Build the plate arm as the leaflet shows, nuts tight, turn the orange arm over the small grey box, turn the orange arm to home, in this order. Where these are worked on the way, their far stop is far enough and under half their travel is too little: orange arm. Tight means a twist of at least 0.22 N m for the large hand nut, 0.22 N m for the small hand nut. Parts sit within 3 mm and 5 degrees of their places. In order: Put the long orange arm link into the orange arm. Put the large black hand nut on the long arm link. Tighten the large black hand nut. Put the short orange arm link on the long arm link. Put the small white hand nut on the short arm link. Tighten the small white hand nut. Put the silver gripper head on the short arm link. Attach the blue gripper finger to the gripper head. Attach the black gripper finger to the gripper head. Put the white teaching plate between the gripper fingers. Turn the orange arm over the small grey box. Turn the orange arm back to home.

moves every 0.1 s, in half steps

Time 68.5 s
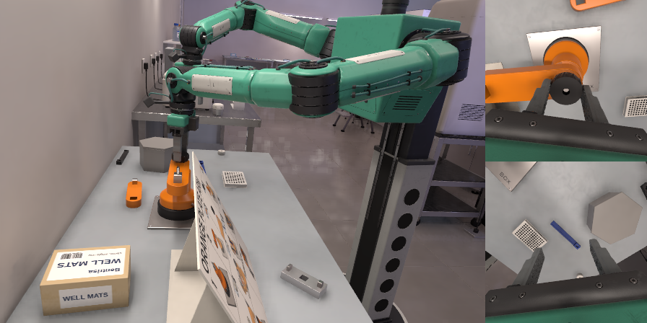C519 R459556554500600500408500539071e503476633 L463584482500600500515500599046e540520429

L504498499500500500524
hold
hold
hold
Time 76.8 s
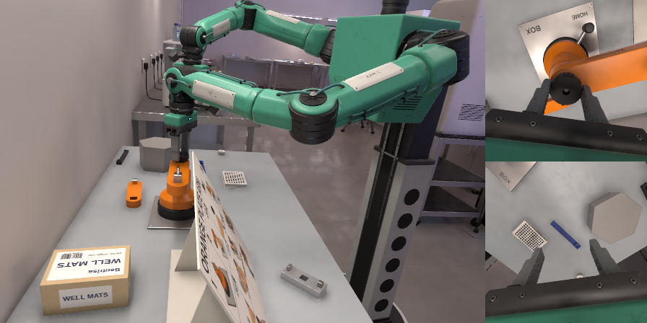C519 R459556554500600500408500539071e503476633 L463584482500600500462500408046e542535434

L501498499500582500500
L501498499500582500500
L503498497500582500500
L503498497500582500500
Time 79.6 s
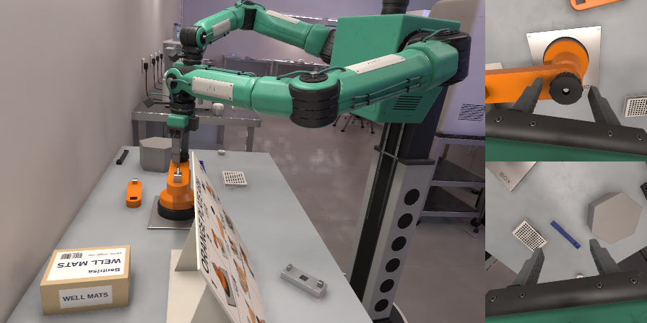C519 R459556554500600500408500539071e503476633 L463584482500600500515500599070e541526430

hold
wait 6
L503498497500494500500
L503498497500472500500
L503498500500450500500
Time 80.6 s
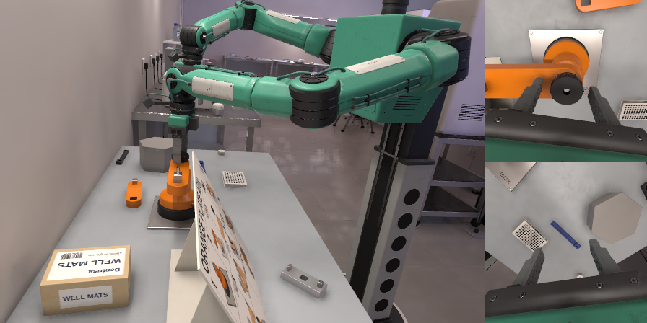C519 R459556554500600500408500539071e503476633 L463584482500600500502500600070e541526430

L503498500500438500500
L503498500500436500500
L501498499501436501500
L501498499501436501500
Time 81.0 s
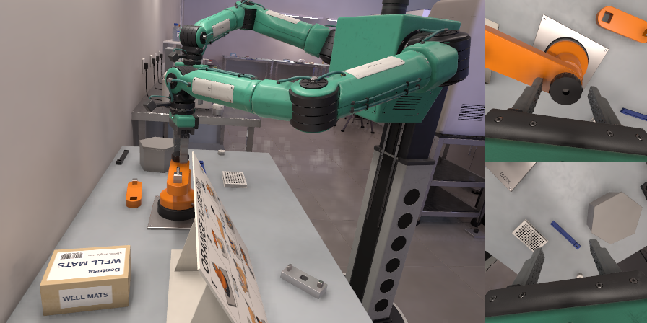C519 R459556554500600500408500539071e503476633 L463584482499600500457499590070e541528431

L504498499500436500500
L504498499500436500500
L503498500500436500500
L503498500500436500500
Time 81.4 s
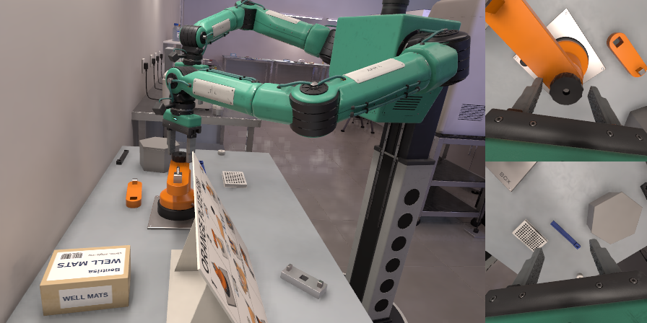C519 R459556554500600500408500539071e503476633 L463584482500600500421500561070e542530431

L503498500500436500500
L501498499500436500500
L501498499500436500500
L501498499500438500500
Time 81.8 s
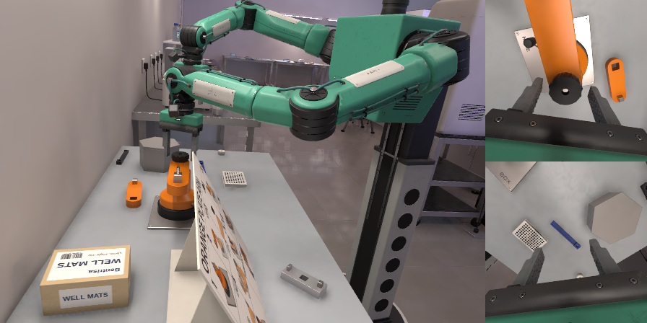C519 R459556554500600500408500539071e503476633 L462584482500600500402500518070e542533432

L504498499500438500500
L504498499500436500500
L504498499500436500500
L503498500500436500500
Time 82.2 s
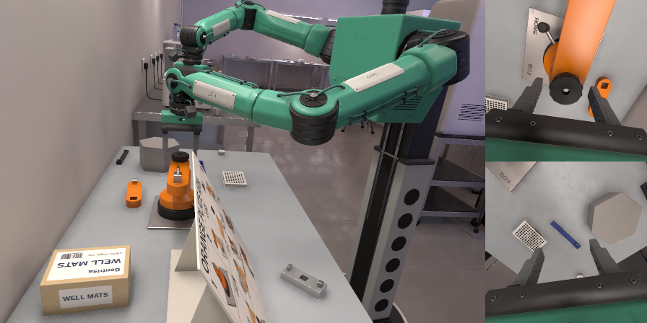C519 R459556554500600500408500539071e503476633 L463584482500600500404500473070e543535434

L503498500500436500500
L504498499500436500500
L504498499500436500500
L503498500500438500500
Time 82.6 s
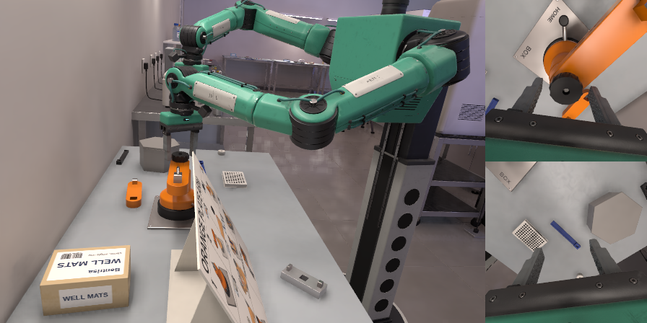C519 R459556554500600500408500539071e503476633 L463584482500600500426500432070e543538435

L503498500500438500500
L503498500500436500500
L504498499500436500500
L503498497500436500500
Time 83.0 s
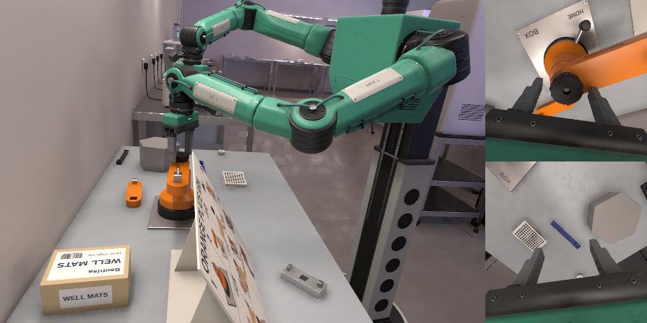C519 R459556554500600500408500539071e503476633 L463584482500600500464500407070e544541437

L503500497500442500500
L503500497500464500500
hold
hold
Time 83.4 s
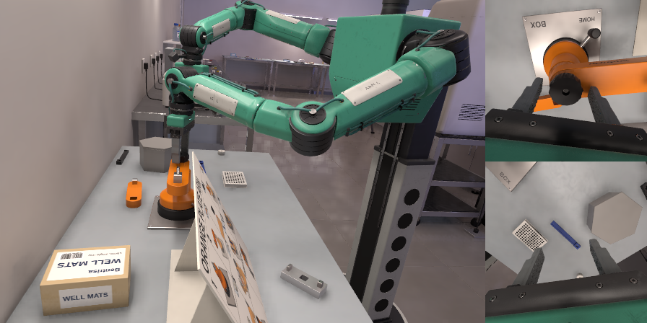C519 R459556554500600500408500539071e503476633 L463584482501600500485500401070e544543439

hold
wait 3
L503496500500500500495
hold
L503498500500500500495
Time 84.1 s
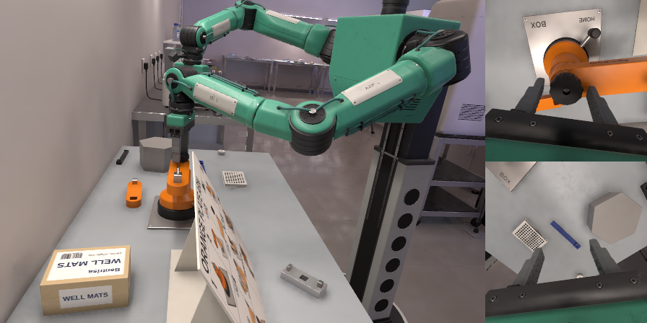C519 R459556554500600500408500539071e503476633 L463584482501600500485500401065e544543439

hold
L503498497500500500495
hold
L503498497501500501495
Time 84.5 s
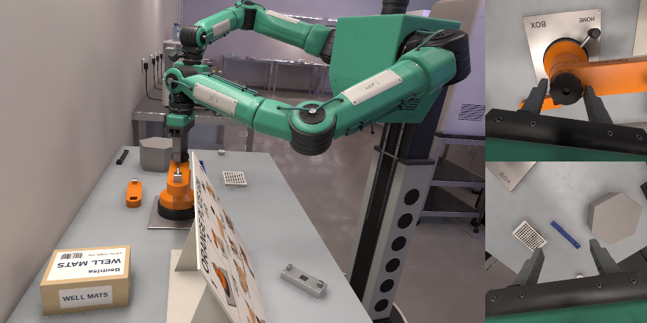C519 R459556554500600500408500539071e503476633 L463584482501600500485500401055e544543439

hold
L504498499500500500495
hold
L503498500500500500495
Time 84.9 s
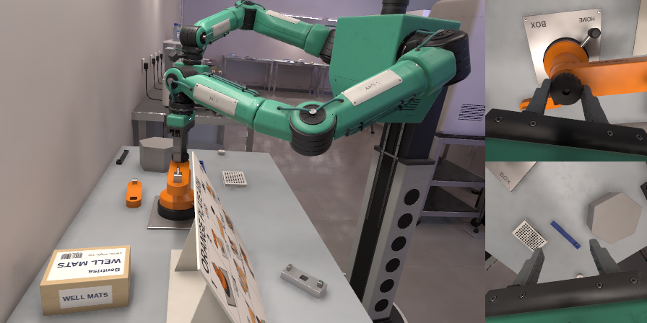C519 R459556554500600500408500539071e503476633 L463584482501600500485500401046e544543438

hold
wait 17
L503498497500508500500
L503498497500536500500
L503498497499566501500
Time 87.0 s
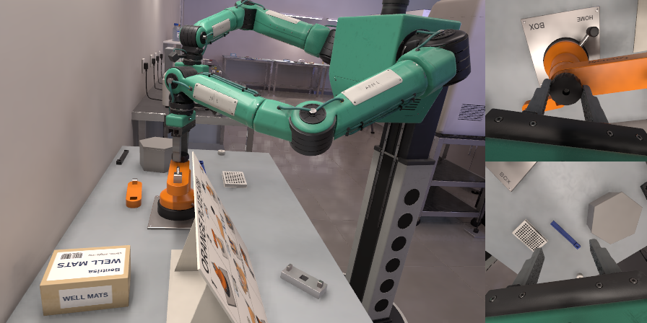C519 R459556554500600500408500539071e503476633 L463584482501600500475500403046e544542438

L501498499499580501500
L501498499500582500500
L501498499500582500500
L504498499500582500500
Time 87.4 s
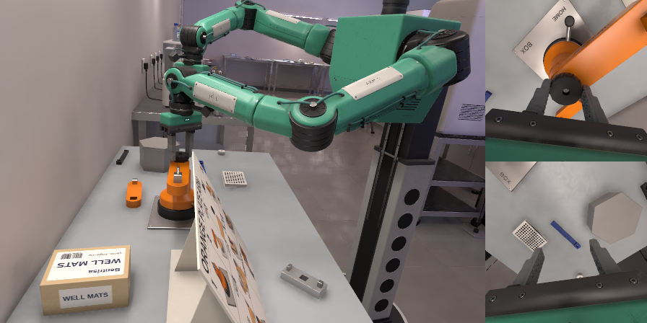C519 R459556554500600500408500539071e503476633 L463584482500600500425500433046e543539436

L504498499500582500500
L504498499500582500500
L504498499500582500500
L504498499500584500500
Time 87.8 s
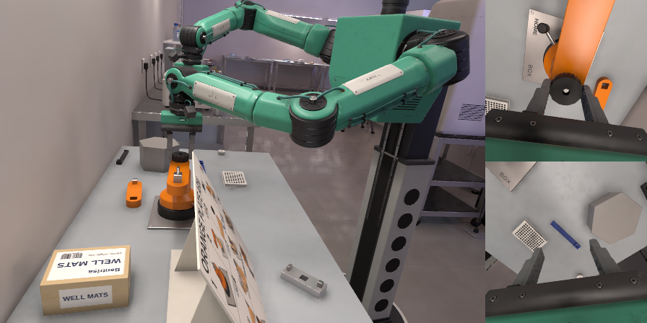C519 R459556554500600500408500539071e503476633 L463584482500600499401500487046e543537434

L501498499500584500500
L501498499500582500500
L501498499501582501500
L501498499500582500500
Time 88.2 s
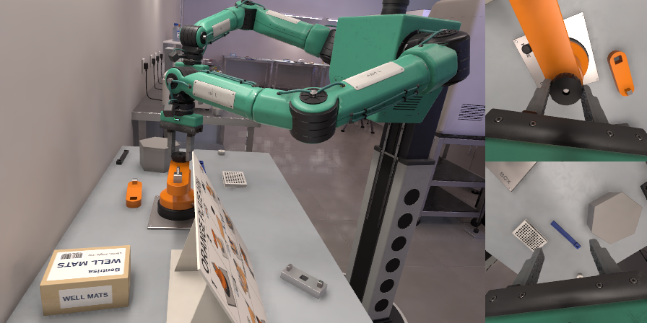C519 R459556554500600500408500539071e503476633 L463584482500600500411500545046e542534433

L503498500500582500500
L503498500500582500500
L503498500500582500500
L503498500500582500500
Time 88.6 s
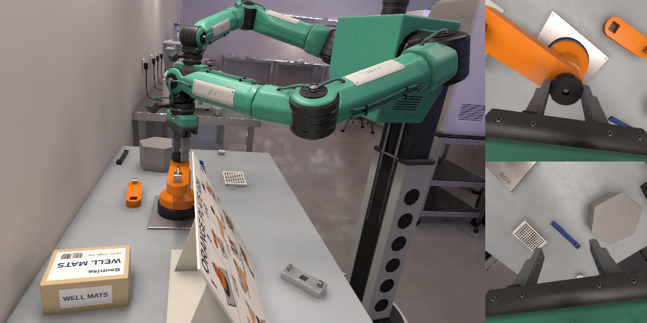C519 R459556554500600500408500539071e503476633 L463584482500600500451500587046e542532432

L503498500500582500500
L503498500500584500500
L504498499500576500500
L504496499500546500500
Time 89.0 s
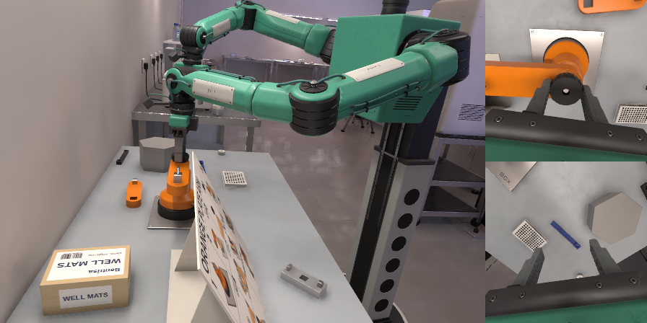C519 R459556554500600500408500539071e503476633 L463584482500600500508500600046e541530431

hold
hold
L504498499500500500524
hold
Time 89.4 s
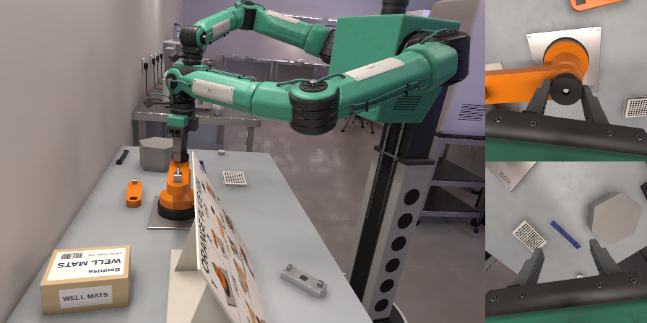C519 R459556554500600500408500539071e503476633 L463584482500600500515500599056e541529431

hold
hold
L501498499
hold
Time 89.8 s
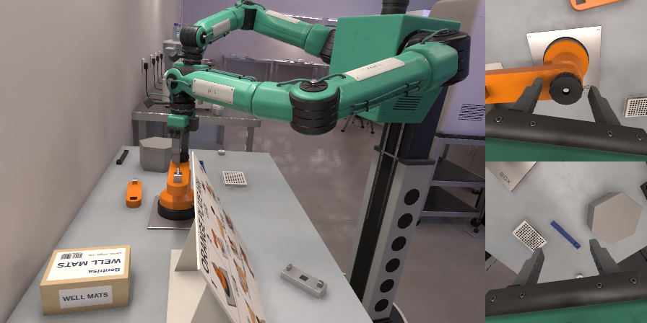C519 R459556554500600500408500539071e503476633 L463584482500600500515500599070e541529431

hold
hold
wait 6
L504498499500494500500
L504498499500472500500
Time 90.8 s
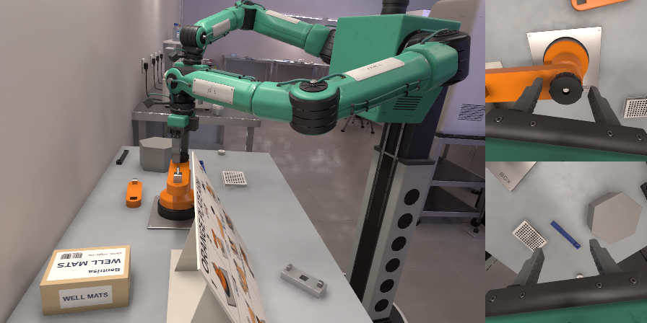C519 R459556554500600500408500539071e503476633 L463584482500600500511500599070e541529431

L501498499500450500500
L501498499500438500500
L503498500500436500500
L504498499500436500500
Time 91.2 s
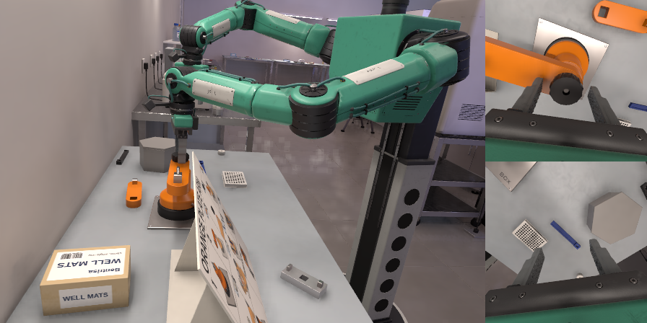C519 R459556554500600500408500539071e503476633 L463584482500600500467500595070e542531432

L504498499500436500500
L503498500500436503500
L503498500499436501500
L503498500500436500500
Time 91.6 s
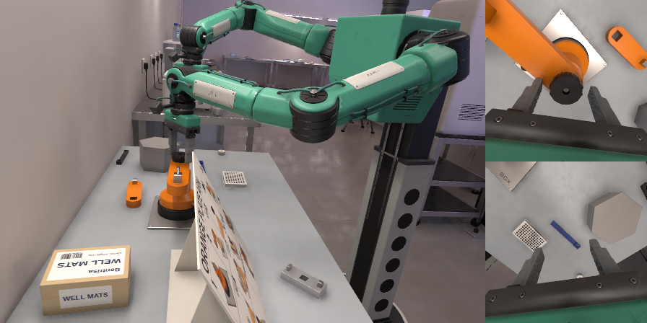C519 R459556554500600500408500539071e503476633 L463584482500600499428500570070e542534433

L503498500500436500500
L504500499500436500500
L503498497500436500500
L503498497500436500500
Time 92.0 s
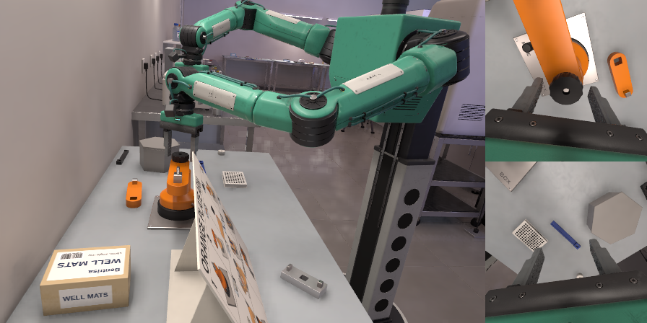C519 R459556554500600500408500539071e503476633 L463584482500600499405500530070e543536434

L501498499500438500500
L501498499500438500500
L503498500501436501500
L504498499500436500500
